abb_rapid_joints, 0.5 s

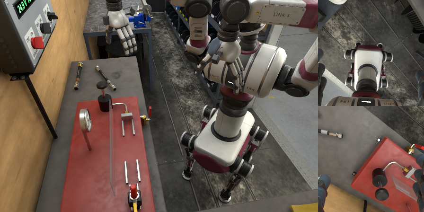R joints 169 -14 -66 86 31 -94 -145, 464 -447 333, 0 0 -100, 9 100 0, 122, tips 0 -69 147, 23 70 148, 0 70 148, -23 70 148. L joints 170 9 66 82 -29 -93 151, 460 0 333, 0 0 -100, 0 -100 0, 126, tips 0 76 145, 23 -74 147, 0 -74 147, -23 -74 147. Torso joints 124. Camera 1071 182 751, -61 -43 -67, -57 82 0
T_ROB_R: MoveAbsJ [169.0,-14.4,-66.4,85.9,31.4,-94.3,-145.1], vmax, fine, tool0;
T_ROB_R: g_MoveTo 122.2;
T_ROB_R: Set_thumb [0.0,-69.4,146.7];
T_ROB_R: Set_index [23.0,70.5,147.7];
T_ROB_R: Set_middle [0.0,70.5,147.7];
T_ROB_R: Set_ring [-23.0,70.5,147.7];
T_ROB_L: MoveAbsJ [169.6,9.1,65.8,82.4,-28.5,-93.2,150.8], vmax, fine, tool0;
T_ROB_L: g_MoveTo 126.1;
T_ROB_L: Set_thumb [0.0,75.7,144.9];
T_ROB_L: Set_index [23.0,-74.0,146.6];
T_ROB_L: Set_middle [0.0,-74.0,146.6];
T_ROB_L: Set_ring [-23.0,-74.0,146.6];
Set_torso [123.9];

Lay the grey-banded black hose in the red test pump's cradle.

T_ROB_R: MoveAbsJ [162.6,-8.9,-76.2,84.3,35.2,-94.2,-135.8], vmax, fine, tool0;
T_ROB_R: g_MoveTo 112.6;
T_ROB_R: Set_thumb [0.0,-65.0,144.5];
T_ROB_R: Set_index [23.0,64.0,146.1];
T_ROB_R: Set_middle [0.0,64.0,146.1];
T_ROB_R: Set_ring [-23.0,64.0,146.1];
T_ROB_L: MoveAbsJ [169.6,9.1,65.8,82.4,-28.5,-93.2,150.9], vmax, fine, tool0;
